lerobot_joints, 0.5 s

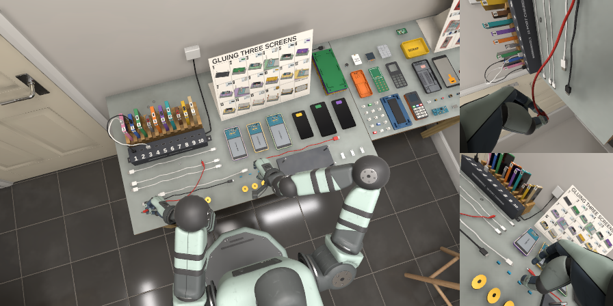R joints 131 30 47 136 49 26 8, 434 -121 114, 0 14 -99, 100 0 0, 15, tips 13 20 105, 13 58 105, 5 37 62, -8 34 55. L joints 126 -15 18 135 70 19 26, 409 309 103, -4 80 -60, -100 -5 -1, 0, tips 12 -33 104, 14 -47 105, 6 -38 53, -8 -36 47. Torso joints 695. Base. Camera 243 69 1253, 25 -9 -96, -28 -96 2
{"right_j1.pos": 130.9, "right_j2.pos": 30.0, "right_j3.pos": 46.6, "right_j4.pos": 135.7, "right_j5.pos": 49.1, "right_j6.pos": 26.3, "right_j7.pos": 8.1, "right_grip.pos": 18, "right_thumb_x.pos": 12.9, "right_thumb_y.pos": 20.3, "right_thumb_z.pos": 104.8, "right_index_x.pos": 12.7, "right_index_y.pos": 58.4, "right_index_z.pos": 105.3, "right_middle_x.pos": 5.3, "right_middle_y.pos": 36.5, "right_middle_z.pos": 62.4, "right_ring_x.pos": -8.5, "right_ring_y.pos": 33.9, "right_ring_z.pos": 55.4, "left_j1.pos": 126.2, "left_j2.pos": -14.9, "left_j3.pos": 18.4, "left_j4.pos": 135.3, "left_j5.pos": 70.1, "left_j6.pos": 19.3, "left_j7.pos": 26.0, "left_grip.pos": 0, "left_thumb_x.pos": 12.4, "left_thumb_y.pos": -32.7, "left_thumb_z.pos": 103.9, "left_index_x.pos": 13.5, "left_index_y.pos": -46.9, "left_index_z.pos": 104.9, "left_middle_x.pos": 5.6, "left_middle_y.pos": -37.9, "left_middle_z.pos": 52.5, "left_ring_x.pos": -8.2, "left_ring_y.pos": -35.7, "left_ring_z.pos": 46.8, "t1.pos": 694.9, "forward.pos": 0.0, "left.pos": 0.0, "turn_left.pos": 0.0}

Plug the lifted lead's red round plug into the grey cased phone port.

{"right_j1.pos": 130.5, "right_j2.pos": 29.6, "right_j3.pos": 46.7, "right_j4.pos": 135.4, "right_j5.pos": 49.0, "right_j6.pos": 26.6, "right_j7.pos": 8.9, "right_grip.pos": 18, "right_thumb_x.pos": 13.0, "right_thumb_y.pos": 20.0, "right_thumb_z.pos": 104.9, "right_index_x.pos": 12.5, "right_index_y.pos": 58.5, "right_index_z.pos": 105.3, "right_middle_x.pos": 5.3, "right_middle_y.pos": 36.6, "right_middle_z.pos": 62.5, "right_ring_x.pos": -8.5, "right_ring_y.pos": 33.9, "right_ring_z.pos": 55.5, "left_j1.pos": 137.3, "left_j2.pos": -8.7, "left_j3.pos": 24.9, "left_j4.pos": 133.6, "left_j5.pos": 66.3, "left_j6.pos": 11.8, "left_j7.pos": 16.8, "left_grip.pos": 0, "left_thumb_x.pos": 16.9, "left_thumb_y.pos": -55.8, "left_thumb_z.pos": 92.9, "left_index_x.pos": 18.6, "left_index_y.pos": -23.8, "left_index_z.pos": 93.0, "left_middle_x.pos": 5.6, "left_middle_y.pos": -37.9, "left_middle_z.pos": 52.4, "left_ring_x.pos": -8.2, "left_ring_y.pos": -35.7, "left_ring_z.pos": 46.7, "t1.pos": 695.9, "forward.pos": 0.0, "left.pos": 0.0, "turn_left.pos": 0.0}
